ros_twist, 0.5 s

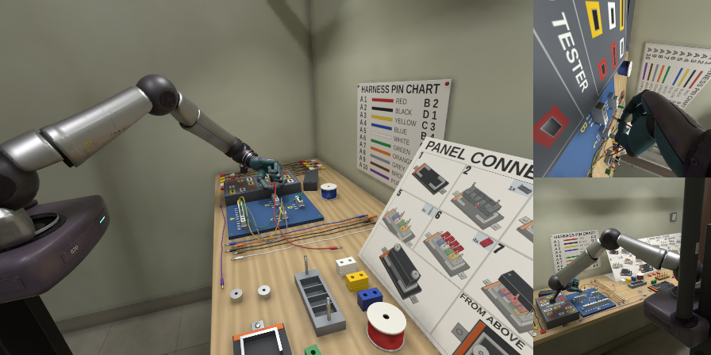R 610 261 70, 0 -82 -57, 100 0 0, 0, tips 18 39 106, 19 55 106, 6 45 63, -10 43 56, -23 42 51. Base. Camera 482 -495 405, 13 93 -35, 98 -18 -12

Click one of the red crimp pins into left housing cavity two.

twist: {linear: {x: 0.000, y: 0.000, z: 0.000}, angular: {x: 0.00, y: 0.00, z: 0.00}}
gripper: {position: 0.000}
thumb: {thumb_x: 0.000, thumb_y: 0.000, thumb_z: 0.000}
index: {index_x: 0.000, index_y: 0.000, index_z: 0.000}
middle: {middle_x: 0.000, middle_y: 0.000, middle_z: 0.000}
ring: {ring_x: 0.000, ring_y: 0.000, ring_z: 0.000}
little: {little_x: 0.000, little_y: 0.000, little_z: 0.000}
cmd_vel: {linear: {x: 0.000, y: 0.000}, angular: {z: 0.000}}
